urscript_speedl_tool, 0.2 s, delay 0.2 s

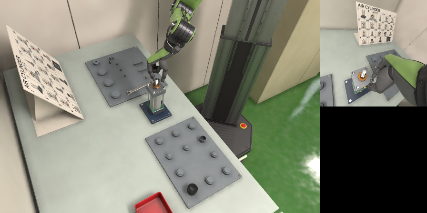R 16 722 746, 11 96 -25, -93 19 32, 8, tips 15 30 125, 15 63 126, 6 44 74, -10 40 66. Base. Camera 881, 2 77 64, 100 -3 0

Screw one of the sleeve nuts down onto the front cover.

speedl(in_tool([0.002, 0.000, 0.003, -0.06, -0.26, -0.68]), a=5)
rq_move(232)
set_thumb([0.000, 0.000, 0.000])
set_index([0.000, 0.000, 0.000])
set_middle([0.000, 0.000, 0.000])
set_ring([0.000, 0.000, 0.000])
set_base([0.000, 0.000, 0.00])
